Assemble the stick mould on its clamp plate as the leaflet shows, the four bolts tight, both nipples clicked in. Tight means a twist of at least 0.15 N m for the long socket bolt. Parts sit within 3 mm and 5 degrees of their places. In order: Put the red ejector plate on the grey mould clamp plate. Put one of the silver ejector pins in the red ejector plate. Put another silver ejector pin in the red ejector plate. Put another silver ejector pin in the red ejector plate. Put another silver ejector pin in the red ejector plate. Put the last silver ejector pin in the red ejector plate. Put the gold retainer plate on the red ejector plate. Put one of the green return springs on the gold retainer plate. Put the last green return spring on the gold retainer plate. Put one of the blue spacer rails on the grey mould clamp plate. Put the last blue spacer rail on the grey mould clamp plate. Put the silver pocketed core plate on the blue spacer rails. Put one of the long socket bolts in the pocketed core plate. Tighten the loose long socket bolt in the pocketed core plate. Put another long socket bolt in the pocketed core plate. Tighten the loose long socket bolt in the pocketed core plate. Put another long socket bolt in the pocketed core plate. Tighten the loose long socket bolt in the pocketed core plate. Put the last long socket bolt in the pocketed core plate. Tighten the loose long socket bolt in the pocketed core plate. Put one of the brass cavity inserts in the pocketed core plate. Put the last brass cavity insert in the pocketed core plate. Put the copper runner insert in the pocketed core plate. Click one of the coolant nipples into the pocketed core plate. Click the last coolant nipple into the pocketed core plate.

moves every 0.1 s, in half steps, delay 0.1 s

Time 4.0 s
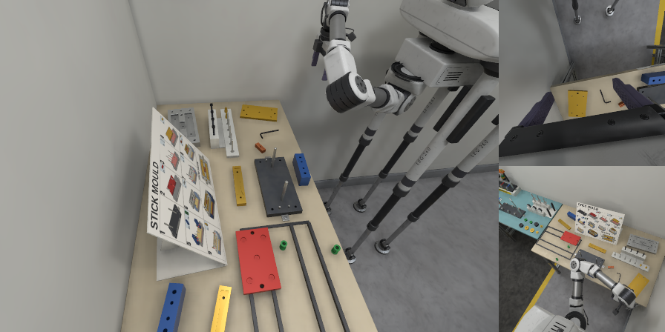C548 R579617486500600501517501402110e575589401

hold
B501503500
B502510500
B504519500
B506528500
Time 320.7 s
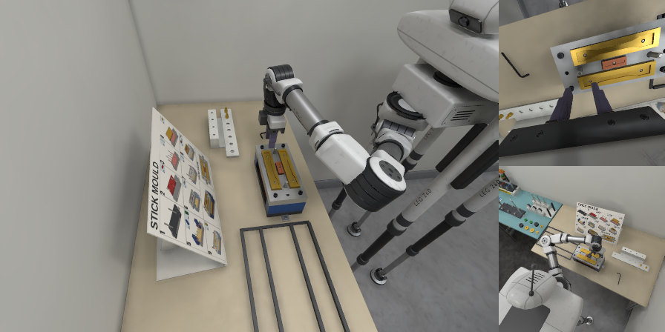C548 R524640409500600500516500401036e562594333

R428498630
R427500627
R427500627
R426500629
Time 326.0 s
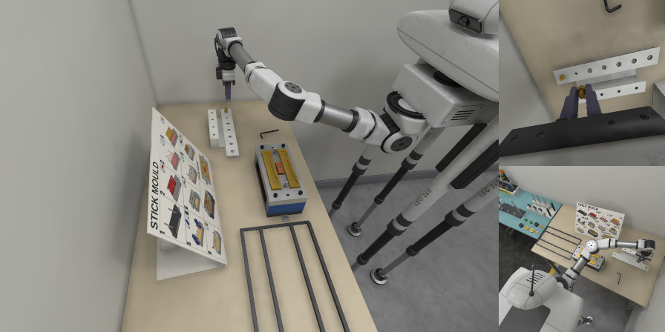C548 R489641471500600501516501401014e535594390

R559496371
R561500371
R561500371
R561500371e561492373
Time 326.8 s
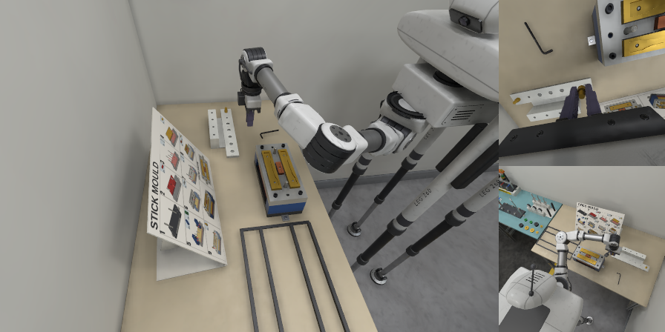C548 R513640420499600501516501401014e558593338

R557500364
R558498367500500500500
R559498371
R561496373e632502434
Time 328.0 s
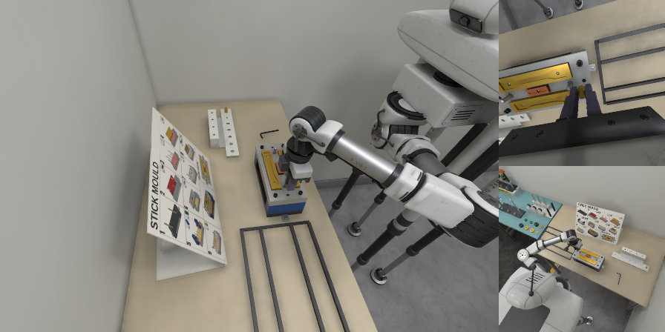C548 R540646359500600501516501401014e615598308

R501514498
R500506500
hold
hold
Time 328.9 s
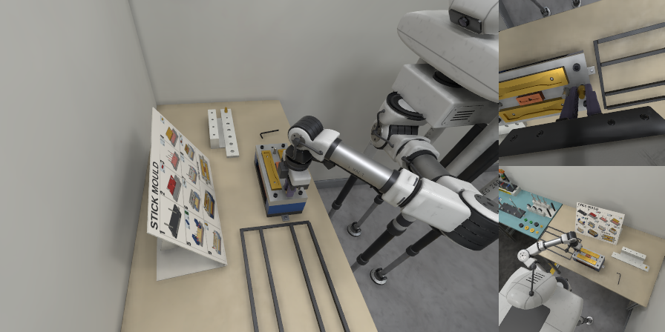C548 R540651358500600500515500401014e615600308

R500514500
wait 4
R499506502
R499508502
hold
hold
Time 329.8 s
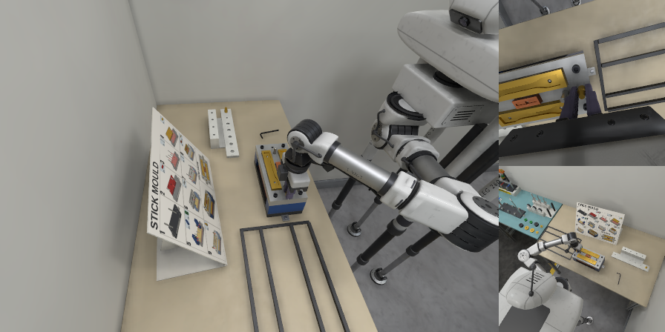C548 R540653358500600500515500401014e614601308

R499506502
R499504502
hold
hold
R499500502
R498498501
R498496501
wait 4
R499498502499500502514
R499500502499500502512
hold
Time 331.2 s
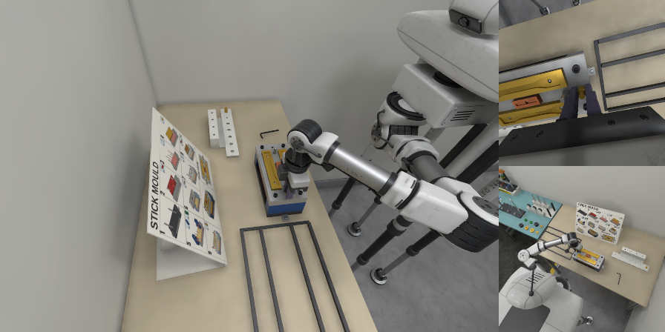C548 R540653358499600500515500401015e615601308

hold
hold
hold
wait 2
R500488500
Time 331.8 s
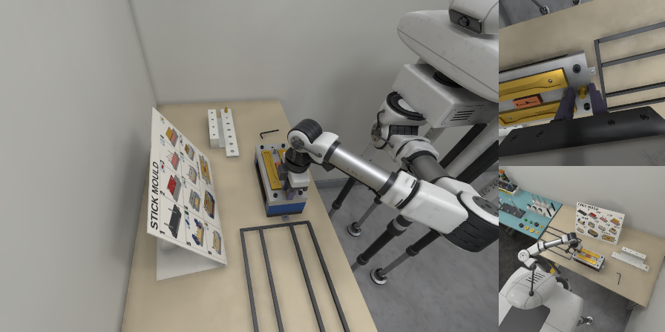C548 R540653359499600500515500401026e615601308

R500474500
R499460504
R495454511500500500509
R484462535
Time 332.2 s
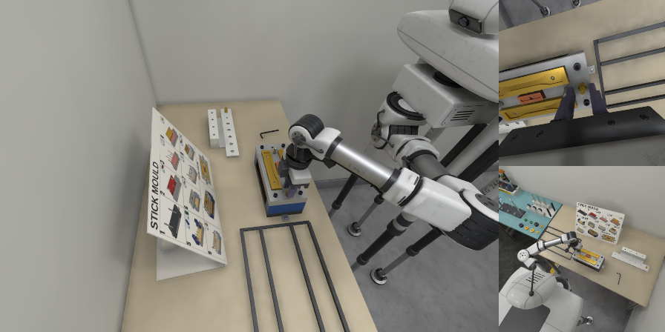C548 R540647359499600500515500401026e614598308

R473476563
R458492594
R449500613
R446508626e376472548
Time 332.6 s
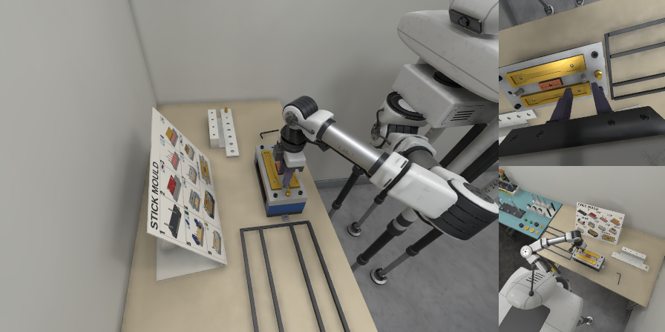C548 R534643373499600500515500401035e597593313

R446514633502500501500e374474560
R446516635
R444516634
R443514630
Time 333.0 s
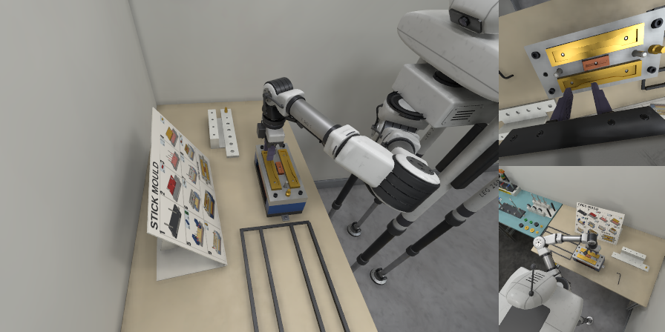C548 R523645399500600500515500401035e572588327

R446512626
R446512624
R446514624
R442514625
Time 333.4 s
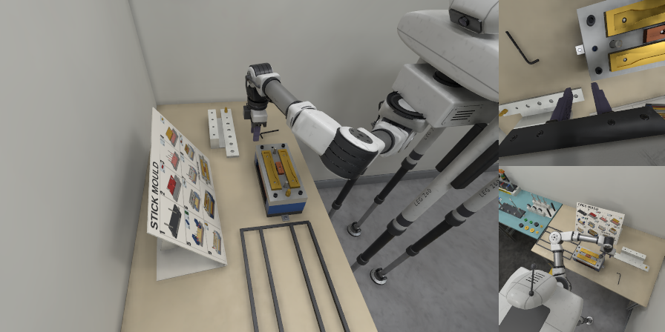C548 R512648425500600500515500401035e552588347

R442514625
R441516627
R443516628
R443516630502498501500
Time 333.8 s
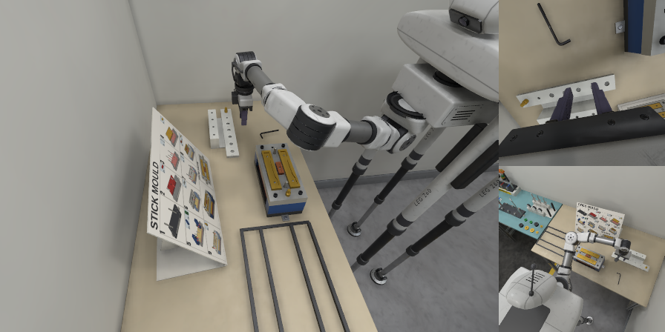C548 R501651450500600500515500401035e539592372

R443514630
R445514628
R449516621
R454522602
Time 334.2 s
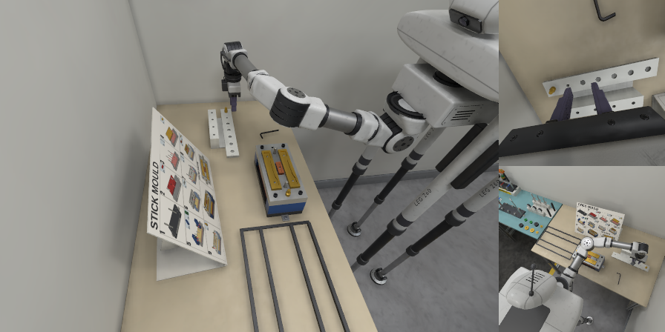C548 R491653476501600501516501401035e534598400

R460530578
R470538550
R480542528
R491536512
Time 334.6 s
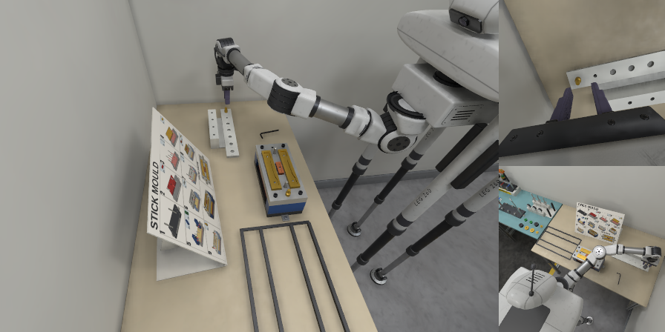C548 R484659491500600501516501401035e535604416

R497526503
R498514499
R497506497
R499504498
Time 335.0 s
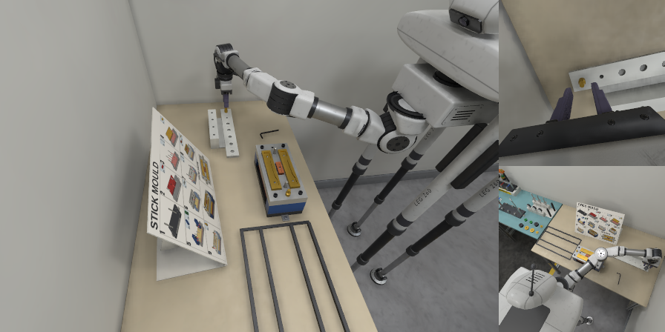C548 R483664492500600501516501401035e534605416

hold
hold
hold
R502508501
R501518502
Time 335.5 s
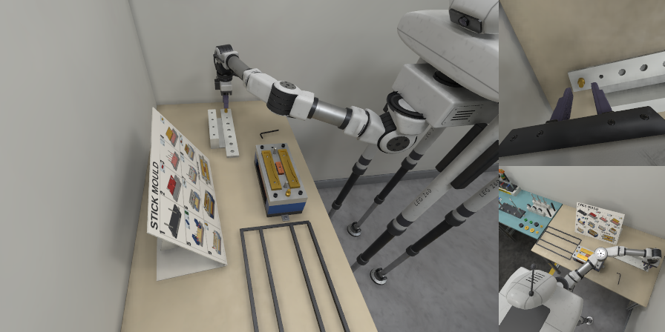C548 R483664491500600501516501401035e534606416

R499534502
R500542500
R500536500
R502524501500500500465
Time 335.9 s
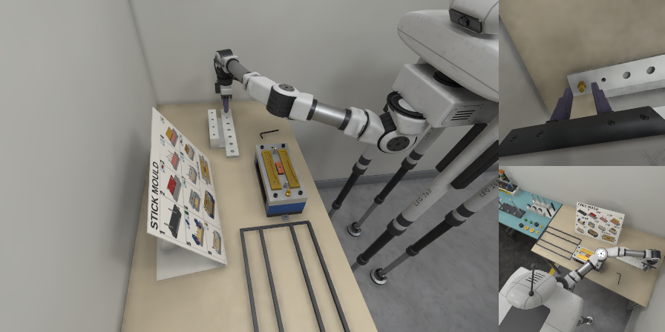C548 R484671492500600501516501401035e534609416

R500512500
R500506500
hold
hold
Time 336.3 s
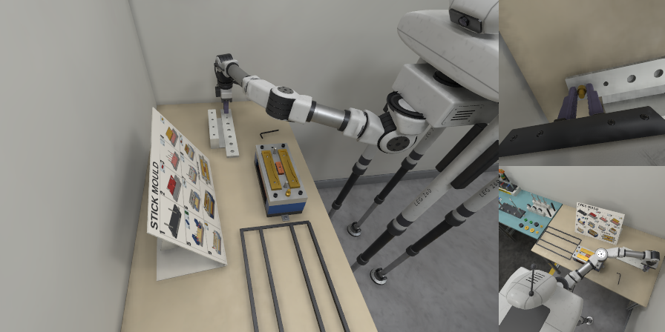C548 R483673492500600501516501401015e534610416

hold
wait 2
R500480500
R502456501
R500434500
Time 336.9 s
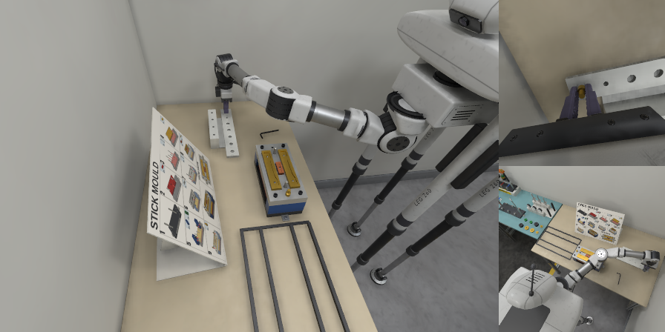C548 R483671492500600501516501401014e534608416

R498430499
R498450499
hold
hold
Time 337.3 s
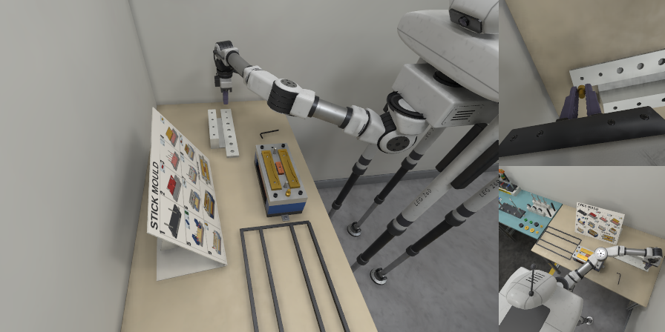C548 R483660492500600501516501401014e535604417

hold
hold
R507496489
R515492473
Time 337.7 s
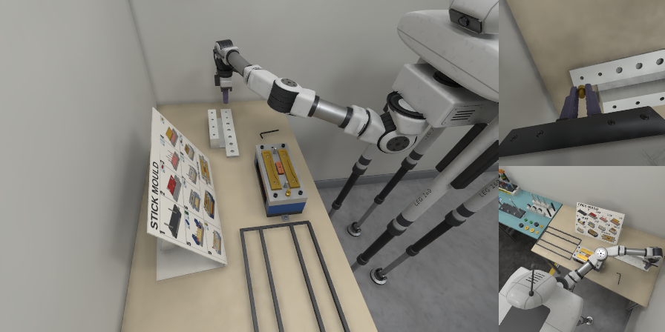C548 R484660491500600501516501401014e535603416

R531484444
R547480417e497460387
R561474396e504456369
R570470386
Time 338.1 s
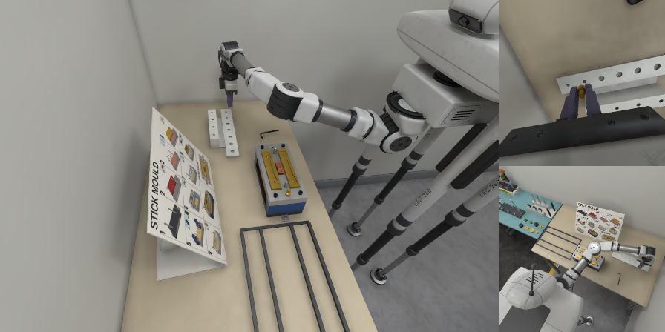C548 R492656476499600501516501401014e534597395

R575468383
R575470381
R574470377
R575468375e551490371
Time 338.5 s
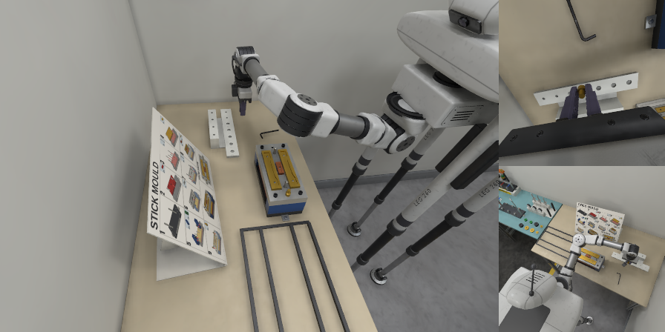C548 R507650453499600501516502401014e541590368

R572466376e556506376
R571468382e564504385
R568472386e574498393
R566474391
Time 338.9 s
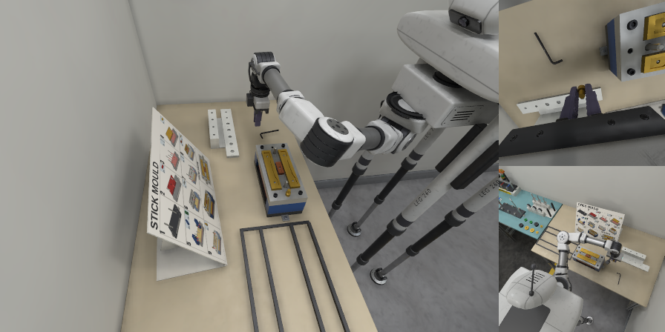C548 R521644429499600501516501401014e554590344

R559484404
R548496420
R535514445
R521526468
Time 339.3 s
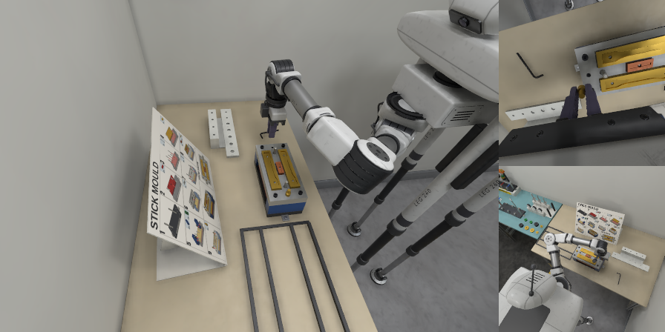C548 R531643413499600501516501401014e567591330

R509528488500502500500
R502524499
R501514502
R499508502
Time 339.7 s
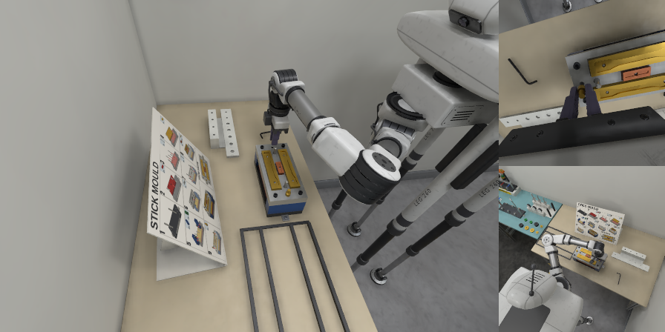C548 R532648412499600501515501401014e568594328

R498502499
hold
hold
R500508500498498499500
R500518500
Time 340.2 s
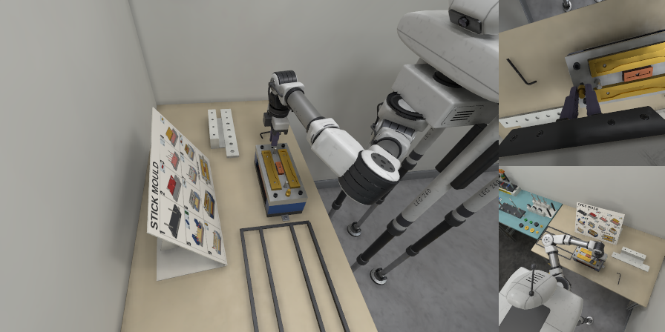C548 R532648411499600501515501401014e568594328

R500524500
R500520500
R500512500
R500506500
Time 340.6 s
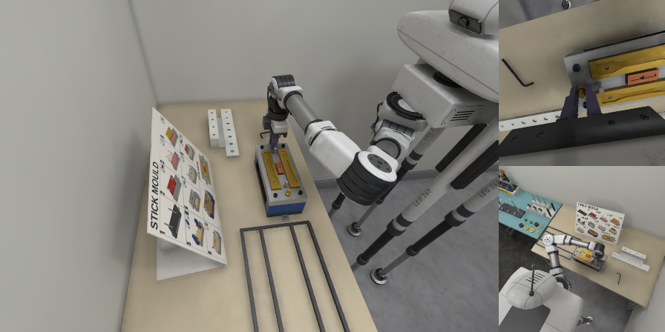C548 R532652411500600500516500401014e567595328

R500504500
hold
hold
hold
R498506501
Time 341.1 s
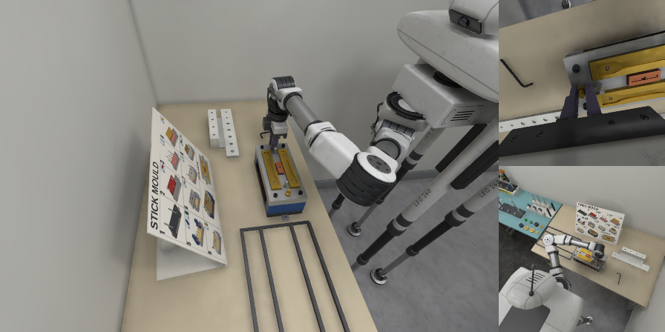C548 R532652411500600500516500401014e567596328

R498508501
hold
hold
R498506499
R500502500
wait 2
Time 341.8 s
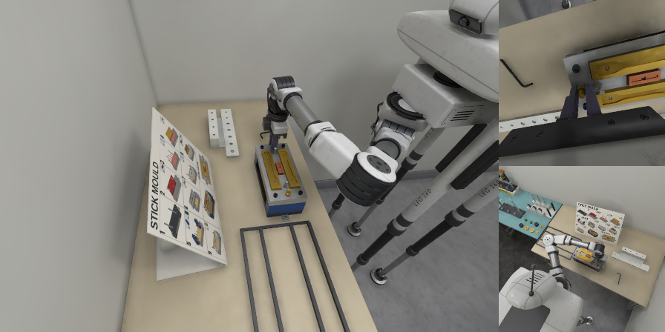C548 R532652411500600500516500401014e567596328

R500500500
R500498500
hold
R500496500
hold
hold
hold
R500498500500500500514
R500500500500500500513
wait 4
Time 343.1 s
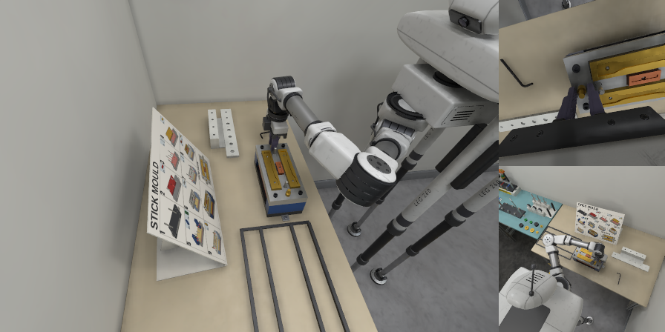C548 R532652411500600500516501401027e567596328

hold
R500484500
R498464499
R499430498
R499406498500500500540
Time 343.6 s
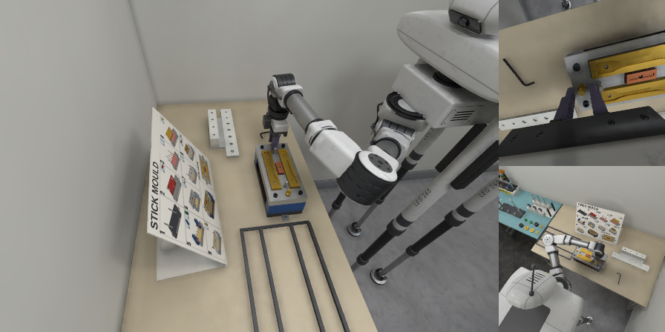C548 R532648411500600500516500401027e568593328

R501390498500500500540
R505394497501500498540
R513410497501500498540
R519434497498500499540
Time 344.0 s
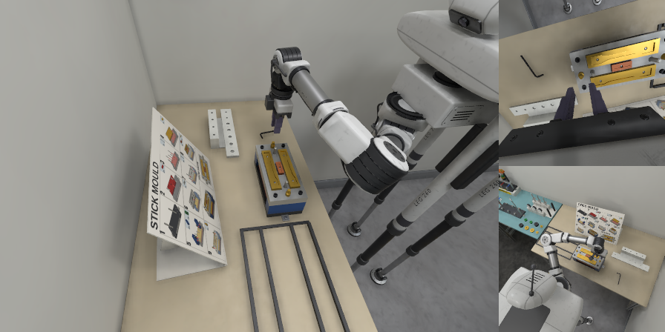C548 R532627411500600501516501401040e570585330

R523466498498500499540
R521490497500500500540e514488495
R513502497500500500540
R505502497500500500527
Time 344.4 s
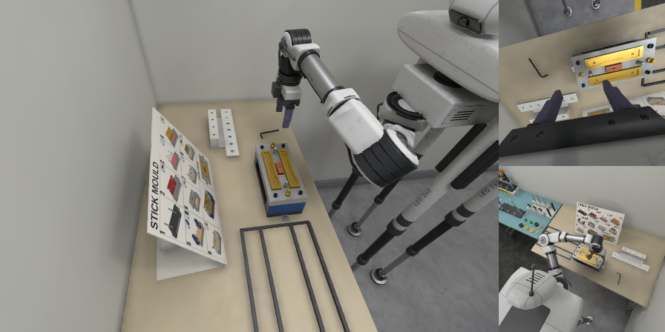C548 R536621410500600500516500401090e573582329

hold
hold
hold
hold
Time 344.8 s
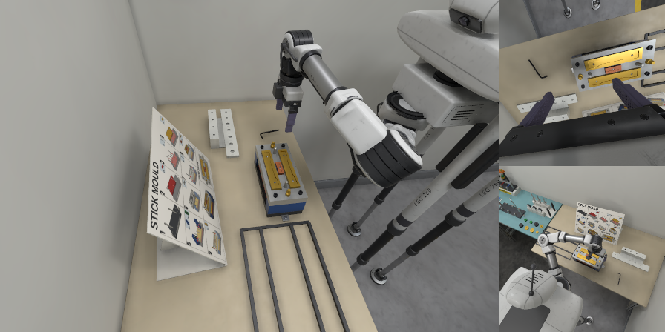C548 R536621410500600500516500401110e573582329

hold
hold
hold
hold
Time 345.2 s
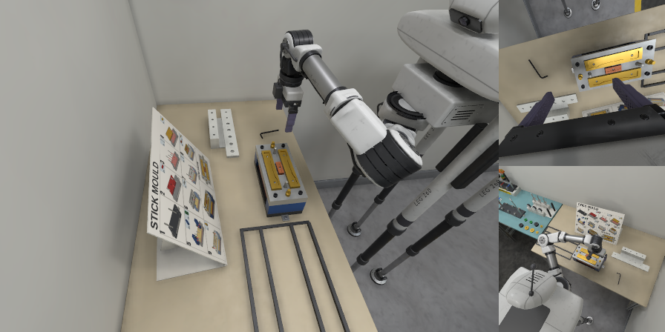C548 R536621410500600500516500401110e573582329

hold
hold
hold
hold
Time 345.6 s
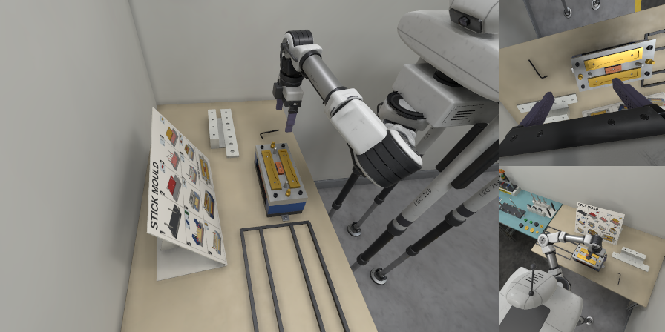C548 R536621410500600500516500401110e573582329

done
